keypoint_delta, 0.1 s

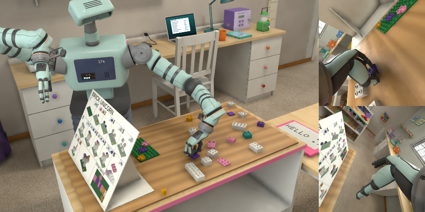R -425 465 1055, 0 100 -3, 15 -3 -99, 81, tips 13 -10 103, 18 89 104, 3 89 105. L 110 776 1082, -1 100 -1, 81 2 59, 8, tips 14 -24 90, 15 -52 91, 5 -37 55. Base. Camera 797, -2 45 89, 100 4 0

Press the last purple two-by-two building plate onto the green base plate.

R500500500t500500500 L500498501496500497503500502t501498499i500503499m500500500 B500500500
